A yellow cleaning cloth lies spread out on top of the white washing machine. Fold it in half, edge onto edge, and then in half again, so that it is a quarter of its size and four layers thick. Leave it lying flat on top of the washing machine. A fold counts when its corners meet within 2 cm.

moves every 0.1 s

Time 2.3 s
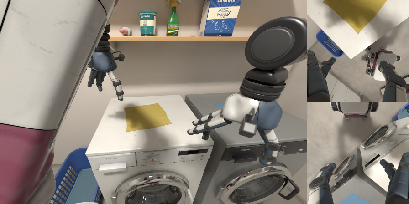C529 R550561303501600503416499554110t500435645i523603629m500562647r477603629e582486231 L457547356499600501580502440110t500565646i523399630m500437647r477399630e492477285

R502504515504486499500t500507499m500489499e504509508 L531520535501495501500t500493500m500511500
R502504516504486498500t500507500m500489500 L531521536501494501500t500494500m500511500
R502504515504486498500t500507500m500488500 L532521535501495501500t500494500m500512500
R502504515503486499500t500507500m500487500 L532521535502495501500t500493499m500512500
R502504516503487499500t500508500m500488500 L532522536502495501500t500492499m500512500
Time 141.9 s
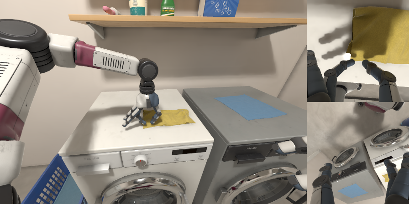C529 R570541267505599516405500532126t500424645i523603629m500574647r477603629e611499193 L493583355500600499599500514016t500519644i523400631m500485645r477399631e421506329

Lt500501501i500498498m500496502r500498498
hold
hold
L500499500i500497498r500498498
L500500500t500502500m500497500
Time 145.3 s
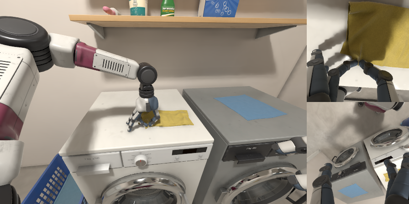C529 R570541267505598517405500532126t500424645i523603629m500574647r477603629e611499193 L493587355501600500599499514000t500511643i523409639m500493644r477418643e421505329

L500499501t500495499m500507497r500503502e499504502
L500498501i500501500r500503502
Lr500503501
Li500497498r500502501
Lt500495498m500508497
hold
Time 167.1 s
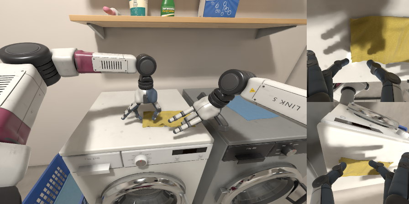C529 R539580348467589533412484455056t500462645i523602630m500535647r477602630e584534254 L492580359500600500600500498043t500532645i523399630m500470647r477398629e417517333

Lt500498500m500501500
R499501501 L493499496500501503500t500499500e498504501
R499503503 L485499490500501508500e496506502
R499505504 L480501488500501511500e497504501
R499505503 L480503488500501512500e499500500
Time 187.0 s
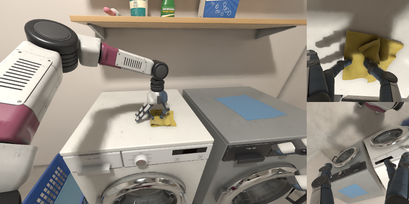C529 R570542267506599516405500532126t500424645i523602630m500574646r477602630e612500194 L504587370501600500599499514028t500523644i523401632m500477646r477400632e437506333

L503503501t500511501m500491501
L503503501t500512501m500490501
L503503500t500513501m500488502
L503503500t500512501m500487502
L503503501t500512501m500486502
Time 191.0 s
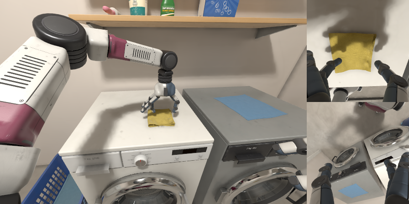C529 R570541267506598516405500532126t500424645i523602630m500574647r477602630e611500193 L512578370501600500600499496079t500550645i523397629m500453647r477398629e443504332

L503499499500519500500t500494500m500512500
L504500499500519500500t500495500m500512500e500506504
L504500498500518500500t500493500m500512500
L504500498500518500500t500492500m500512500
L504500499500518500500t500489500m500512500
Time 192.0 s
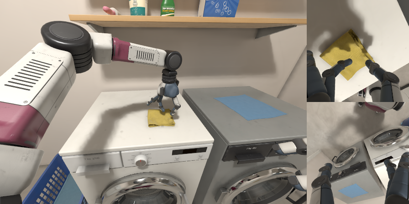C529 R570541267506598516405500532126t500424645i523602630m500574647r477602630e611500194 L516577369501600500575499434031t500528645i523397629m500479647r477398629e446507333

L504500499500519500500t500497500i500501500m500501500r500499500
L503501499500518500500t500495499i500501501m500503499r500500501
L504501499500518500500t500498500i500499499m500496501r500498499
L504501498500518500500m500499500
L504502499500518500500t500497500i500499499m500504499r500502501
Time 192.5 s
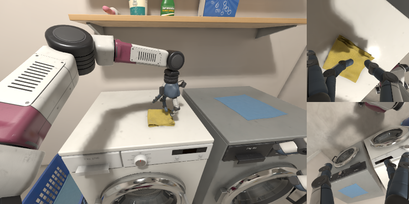C529 R570541267506598516405500532126t500424645i523602630m500574646r477602630e611500193 L518577368501600499549499413026t500525644i523399631m500481646r477398629e447509334

L503502499500518500500t500500501i500498498m500500501r500500499
L503501499500518500500t500497499i500499499m500504499r500501500
L503501499500518500500t500498500i500497497m500496501r500498499e501505502
L504502499500518500500t500498500r500499500
L503503499500518500500r500499500
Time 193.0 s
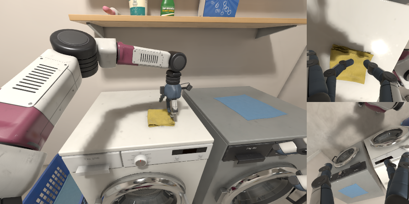C529 R570541267506598516405500532126t500424645i523602630m500574646r477602630e611500193 L520578367500600499517499401024t500523644i523400631m500481646r477397629e448511335

L503503498500518500500i500496497
L503503498500518500500
L502503499500518500500i500498498
L501502500500517500500
L500501500500511500500e499505502
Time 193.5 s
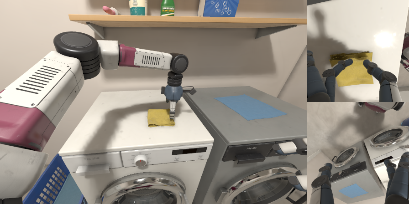C529 R570541267506599516405500532126t500424645i523602630m500574646r477602630e611500193 L521580367500600499484499401025t500522645i523397629m500480647r477398630e449512336

hold
hold
hold
L500506500
L500511500
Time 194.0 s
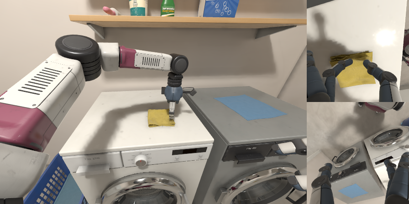C529 R570541267506599516405500532126t500424645i523602630m500574646r477602630e611500194 L521581367500600499480499402025t500522645i523397629m500480647r477398630e449514336

L500513500
L500512500
L500510500
L500508500t500502500m500498500
L500504499500497500500
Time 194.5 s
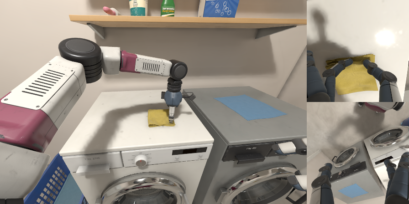C529 R570541267506598516405500532126t500424645i523602630m500574646r477602630e611500194 L521586367500600499480499402025t500522645i523397629m500480646r477398630e449515337

L500504499500495500500t500504500m500496500
L501504498500494500500t500504501
L501503498500494500500t500506501m500494501
L501503498500495500500t500507501m500494501
L501503498500496500500t500508502
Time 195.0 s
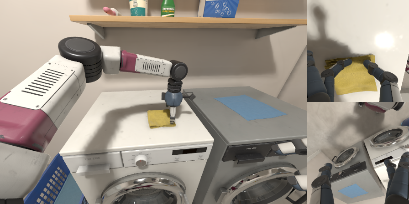C529 R570541267506599516405500532126t500424645i523602630m500574646r477602630e612500194 L522587366500600499490500401028t500523644i523397629m500477646r477398630e449515337

Lm500494502
L500503499500499501500t500507502
L500501500t500508502m500494502
L500497500
L500492500
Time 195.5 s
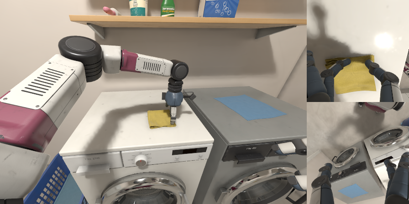C529 R570541267505599516405500532126t500424645i523602630m500574647r477602630e611500194 L522586366500600499492499400037t500528645i523397629m500473647r477398630e450514337

L500486500m500497500
L500483500t500499500m500503499e497496498
L500484500t500493498i500502502m500510497r500501500
L499491500t500489497i500506505m500515496r500504503
Lt500497499i500501500m500502499r500499499
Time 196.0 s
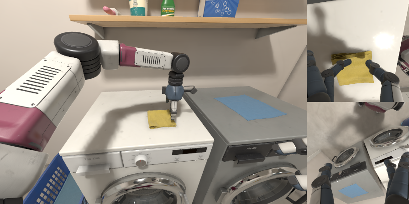C529 R570541267506599516405500532126t500424645i523602630m500574646r477602630e611500194 L522579366500600500492500400030t500527645i523399631m500479645r477401633e449512336

Li500498498m500496501r500498498
Lm500493502r500494495
L500498500t500505501m500493502r500496496
L499483495500498500500t500513501m500487501
L497467489500497500500t500520500m500480500r500498498
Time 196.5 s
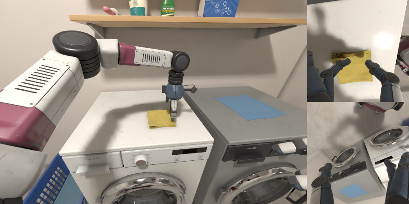C529 R570541267506599516405500532126t500424645i523602630m500574646r477602630e611500193 L521576365500600499493499400040t500530645i523397629m500472647r477399631e448510335

L494458480500497500500t500526500m500474500r500498498
L492458471499497500500t500527500m500472500e484483491
L490461465499496500500t500531499m500472499e482493496
L489464462499496500500t500524500m500477499e480500499
L488467459500497501500t500517499e483499498
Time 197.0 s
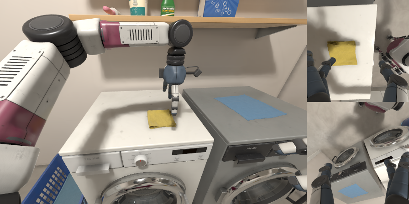C529 R570541267505599516405500532126t500424645i523602630m500574646r477602630e611500193 L517555349500600499500499400117t500567646i523397629m500432647r477398629e440504331

L488469458500497500500e486497497
L489477464499496501500t500504499e490497497
L493485475499496501500e495496497
L496492486t500501500e498497498
Le499497498
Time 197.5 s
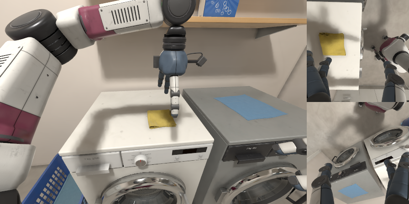C529 R570541267505599516405500532126t500424645i523602630m500574646r477602630e611500194 L512544334500600500505500400126t500576645i523397629m500426646r477397629e435502330

hold
hold
hold
hold
hold
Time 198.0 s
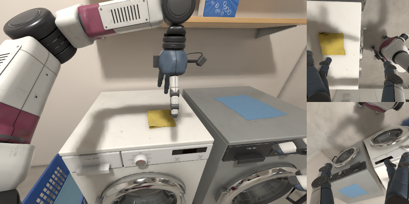C529 R570541267506598516405500532126t500424645i523602630m500574646r477602630e611500194 L512543334500600499505499400126t500576645i523397629m500426646r477397629e435501329

L501500500
hold
hold
hold
hold
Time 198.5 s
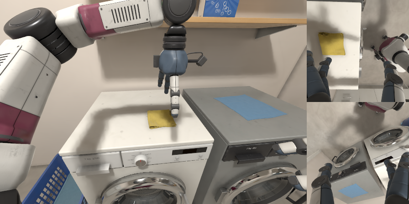C529 R570541267506599516405500532126t500424645i523602630m500574647r477602630e611500193 L513543334500600499505499400126t500576645i523397629m500426646r477397629e435501329

L500500500
hold
hold
hold
hold
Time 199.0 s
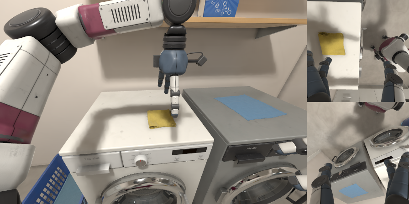C529 R570541267506599516405500532126t500424645i523602630m500574646r477602630e611500193 L513543334500600499505499400126t500576645i523397629m500426646r477397629e435501329

done
